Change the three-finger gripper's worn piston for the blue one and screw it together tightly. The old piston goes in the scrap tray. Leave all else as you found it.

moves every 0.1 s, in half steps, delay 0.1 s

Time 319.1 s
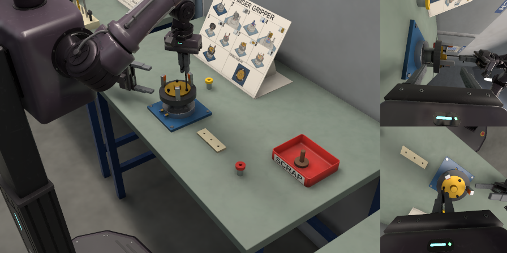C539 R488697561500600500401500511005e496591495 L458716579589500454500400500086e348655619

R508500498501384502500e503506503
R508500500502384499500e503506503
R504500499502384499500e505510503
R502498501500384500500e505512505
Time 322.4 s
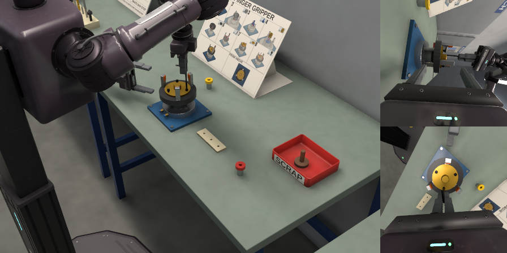C539 R487699564500600500546500589005e504605495 L458716579589500454500400500086e348655619

R504498501499618498500e498504507
R506498498499618498500e498504507
R506498498500616500500e498502507
R507498496500616500500e499502504
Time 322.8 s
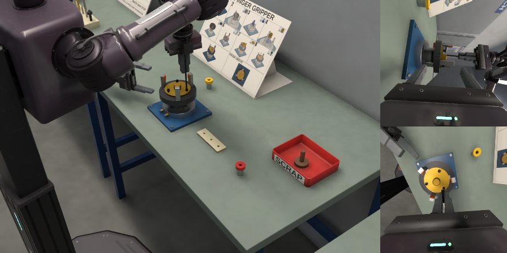C539 R488699565500600500598500520005e504606495 L458716579589500454500400500086e348655619

R507498494500616500500e503510503
R507498494500608500500e506518500
R503492495500568500500e504514501
R501486496500516500500e501508504
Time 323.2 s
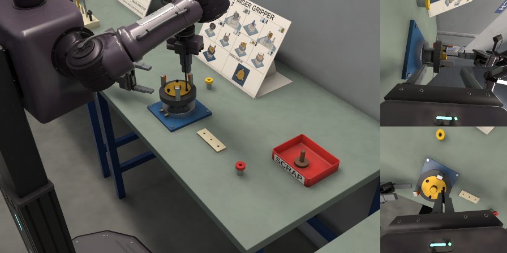C539 R490699564500600500582500443005e505608494 L458716579589500454500400500086e348655619

R497488497500454500500
R493496498500406500500
R491498498500388500500e486478510
R493498498500386500500e486474508
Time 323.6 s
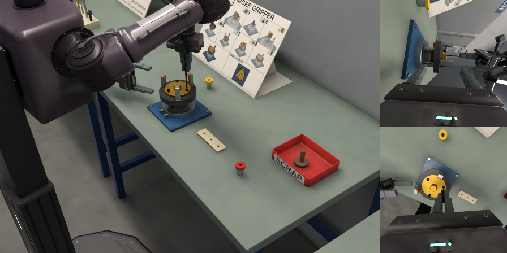C539 R489697564500600500599500483005e504605495 L458716579589500454500400500086e348655619

R493498498500384500500
R495500495500384500500
R495500491500384500500e486474502
R495498491502384499500e484470501
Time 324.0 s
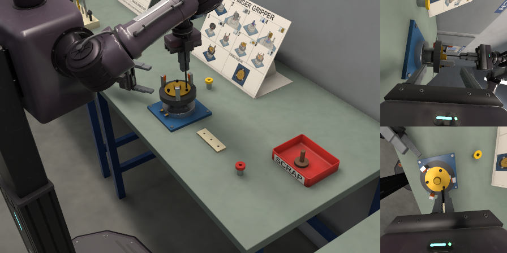C539 R488697564500600499576501565005e501600496 L458716579589500454500400500086e348655619

R495498491502384499500e484472501
R497498490500384500500e484474502
R500498492500384500500e482474503
R502498491500384500500e482476503
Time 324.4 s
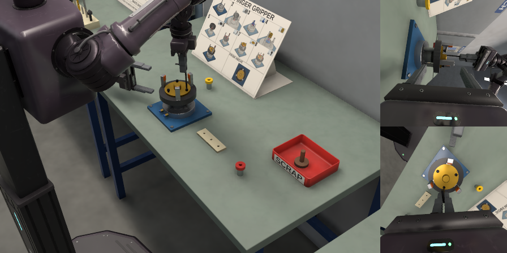C539 R487697563500600500498500600005e498593495 L458716579589500454500400500086e348655619

R504498491500384500500e494490500
R504498491501384502500e503504497
R504500493501384502500e502502499
R507500494500384500500e502504501
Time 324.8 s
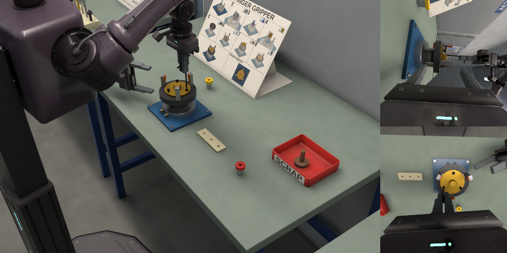C539 R488697562500600500421500562005e497592494 L458716579589500454500400500086e348655619

R505498496502384499500e497498503
R505498496500384500500e499500502
R506498498500384500500
R506500498500384500500e503506503
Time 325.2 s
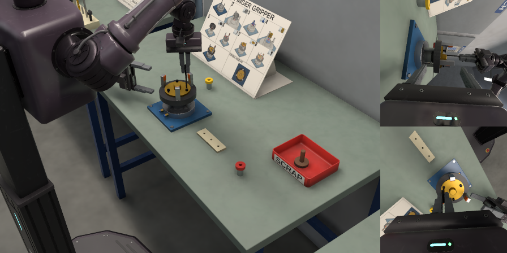C539 R489697561500600499402500478005e496591495 L458716579589500454500400500086e348655619

R504498501500384500500e509514502
R504498501501384502500e505510505
R504498501501384502500e504508505
R502500501500392500500
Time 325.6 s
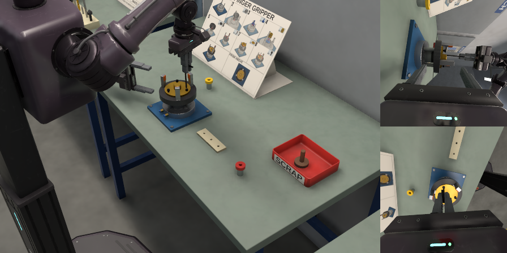C539 R490697562499600500455499411005e498593495 L458716579589500454500400500086e348655619

R500502500500432500500
R498502499502476499500
R499506498
R501508496500500500500
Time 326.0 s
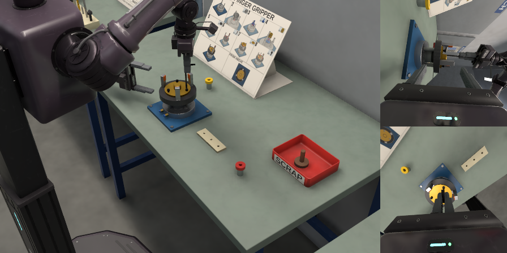C539 R490698563500600500495500400005e497592495 L458716579589500454500400500086e348655619

R501506496
hold
hold
hold
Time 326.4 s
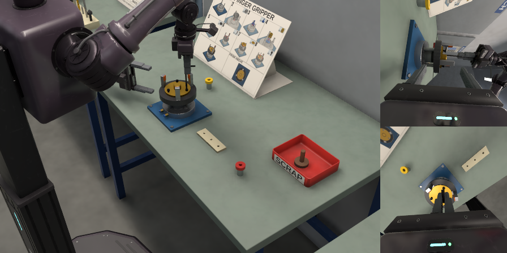C539 R490699563500600500494500400005e497592496 L458716579589500454500400500086e348655619

R498498494500548500500
R498498492500596500500
R497500490500612500500
R495500491501614502500
